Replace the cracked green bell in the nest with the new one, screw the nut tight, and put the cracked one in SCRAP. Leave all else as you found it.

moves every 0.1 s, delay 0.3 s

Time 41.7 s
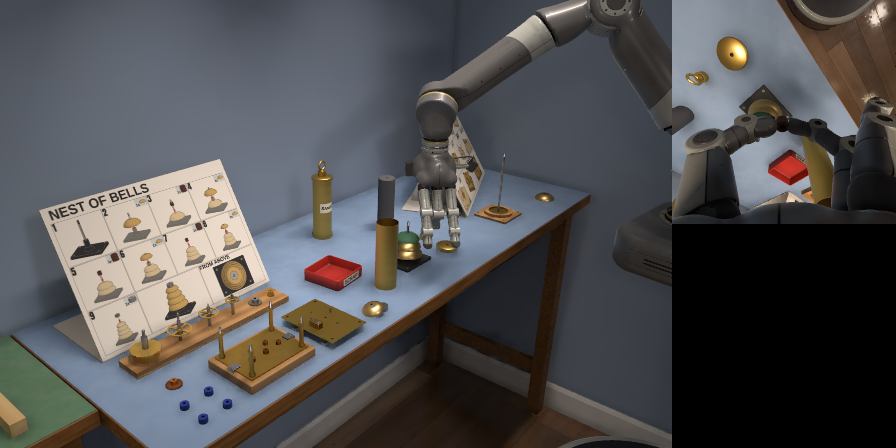C523 R557655596500600500497500400011t500480658i530611668m500514660r470605670e637527596

R508531494500507500500
R504521497500503500500
R502514500t500502500i500502499m500497499
R501507500t500501500i500501499m500499500
Rt500499500i500499500m500501500
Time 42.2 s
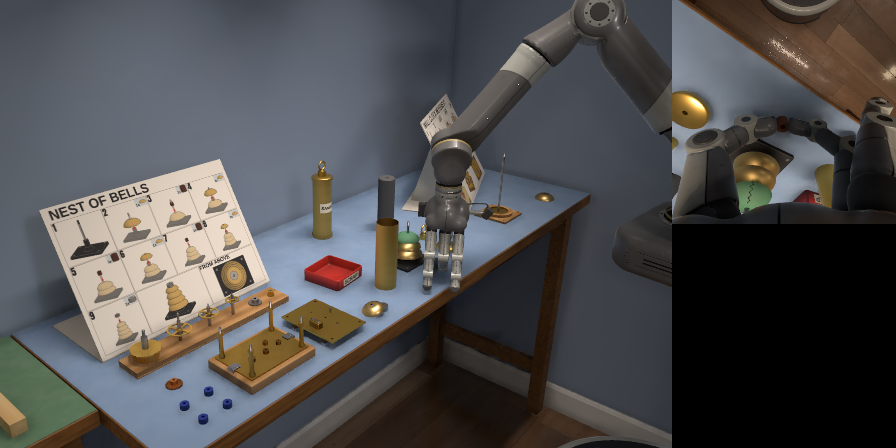C523 R562673592500600500480500402011t500480658i530611668m500514660r470607669e630532597

Rt500498500i500499500m500502500
Rt500496499i500498502m500503499
Rt500495500i500498502m500504499
Rt500495500i500506496m500508500r500507496
Rt500497500i500510492r500511493
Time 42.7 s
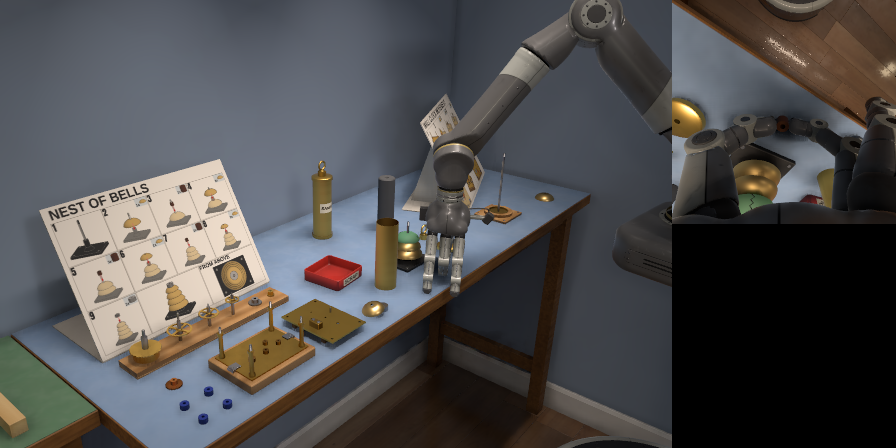C523 R562674592499600498479498402015t500478658i530611668m500516660r470608669e630533598

Rt500499500i500507494
Ri500505496r500510492
Ri500506495r500510491
Ri500506495
R500499500500500500500i500505496r500502498
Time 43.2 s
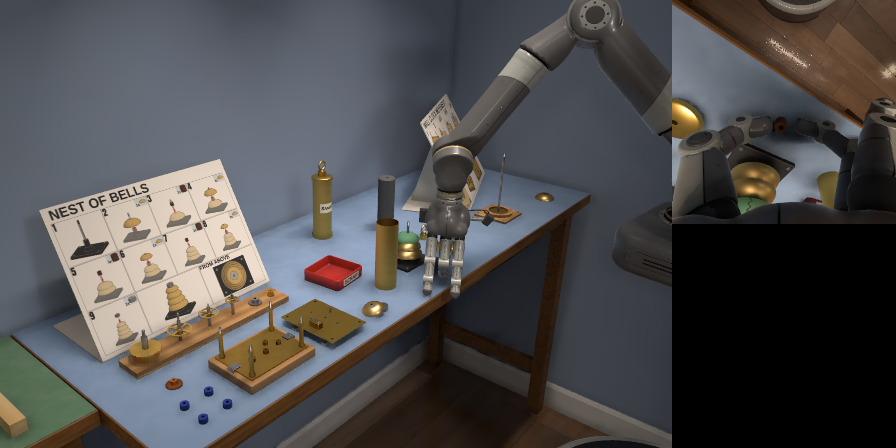C523 R562675592500600500480500402027t500474657i530615665m500524660r470620661e629533597

Ri500505496r500498501
R500500500i500505496r500498502
R500499500i500504496
R499491501
R498480502500498500500t500496500i500503497m500504500
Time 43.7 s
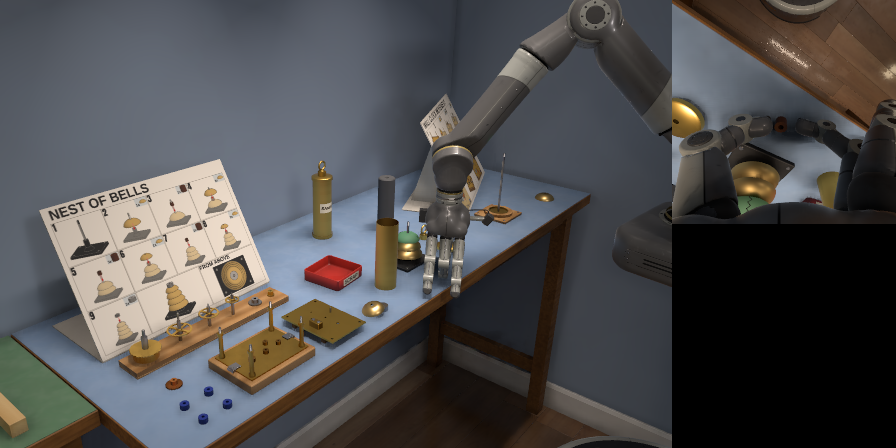C523 R562675592500600500480500402027t500474658i530623659m500524660r470625656e629533597

R494465504500494500500t500488502i500505496m500513503
R488453508500490500500t500486508m500517510
R482448512500486500500t500487510i500503497
R478450516500481499500m500506506
R470461521500475499500
